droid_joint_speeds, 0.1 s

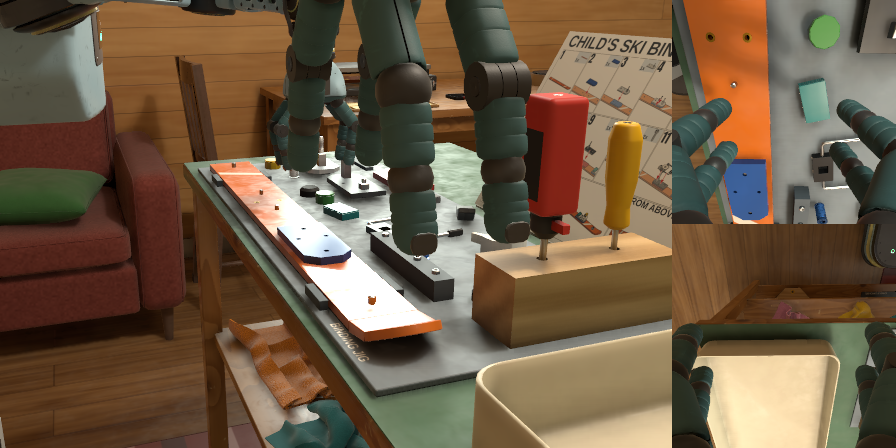R joints 111 19 77 90 71 95 -22, 216 -671 1067, 0 0 -100, 0 100 0, 112, tips 19 -66 131, 19 66 131, -19 66 131, -19 -66 131. L joints 84 29 -90 108 -95 87 79, 409 21 919, 0 -2 -100, 100 0 0, 74, tips 19 45 131, 19 -45 131, -19 -45 131, -19 45 131. Torso joints 679. Base. Camera 89 -955 1140, 32 90 -30, 94 -34 0

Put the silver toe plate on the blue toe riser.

[0.00, 0.01, 0.00, -0.01, 0.00, 0.00, 0.00, 0.00, 0.000, 0.000, 0.000, 0.000, 0.000, 0.000, 0.000, 0.000, 0.000, 0.000, 0.000, 0.000, 0.05, 0.68, 0.09, 0.02, 0.09, 0.06, -0.70, 0.34, 0.000, 0.000, 0.000, 0.000, 0.000, 0.000, 0.000, 0.000, 0.000, 0.000, 0.000, 0.000, 0.000, 0.000, 0.000, 0.00]
